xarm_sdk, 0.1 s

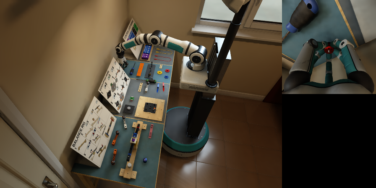R 747 -163 45, 0 -1 -100, 100 -1 0, 21, tips 0 -19 146, 18 -6 147, 10 15 146, -11 14 147, -17 -6 146. Base. Camera 272 1276 1378, 12 -64 -76, -98 -20 1
arm.set_servo_cartesian([747.1, -162.8, 44.6, -179.9, 0.4, 89.5])
arm.set_gripper_position(112)
arm.move_thumb(0.0, -18.7, 146.4)
arm.move_index(18.2, -5.7, 146.7)
arm.move_middle(10.4, 15.4, 146.4)
arm.move_ring(-10.8, 14.5, 146.5)
arm.move_little(-17.5, -5.5, 145.7)
base.move(0.0, 0.0, 0.0)

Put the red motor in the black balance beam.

arm.set_servo_cartesian([731.7, -162.1, 76.5, -179.9, 0.4, 89.5])
arm.set_gripper_position(31)
arm.move_thumb(0.0, 6.3, 130.4)
arm.move_index(-15.8, 5.3, 120.7)
arm.move_middle(-9.6, -13.6, 121.4)
arm.move_ring(10.2, -13.5, 120.5)
arm.move_little(12.5, 3.5, 122.7)
base.move(-0.1, 0.3, 0.0)
